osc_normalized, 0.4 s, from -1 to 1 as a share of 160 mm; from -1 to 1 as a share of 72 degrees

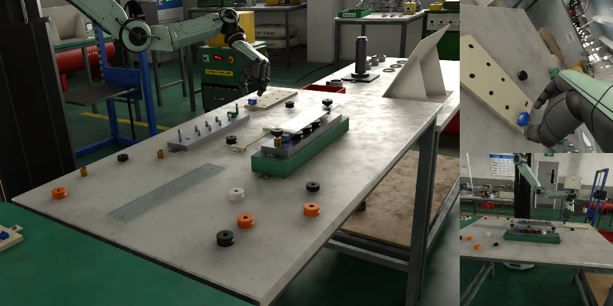R 416 532 57, 7 -34 -94, 100 6 5, 23, tips 19 27 149, 20 85 150, 8 52 90, -14 49 80. Base. Camera 1359 -638 435, -63 69 -37, 75 65 -6

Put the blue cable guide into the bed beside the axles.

[-0.006, 0.002, -0.025, -0.004, 0.000, -0.002, 0.61, 0.000, 0.000, 0.000, 0.000, 0.000, 0.000, 0.000, 0.000, 0.000, 0.000, 0.000, 0.000, 0.000, 0.000, 0.000]
